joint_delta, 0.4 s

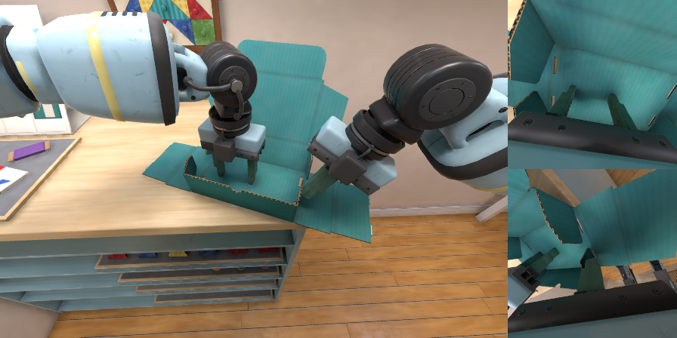R joints 106 42 -53 123 93 -93 108, 445 -115 900, 6 42 -91, -50 -77 -39, 0. L joints 144 13 -106 88 -70 80 -131, 525 19 865, 0 0 -100, -38 -93 0, 60. Torso joints 278. Base. Head -3 46. Camera 231 -4 1180, 70 -4 -72, -5 -100 0

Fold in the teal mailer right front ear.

R510457483488478500527500 L490499494499495492499501 B500500500
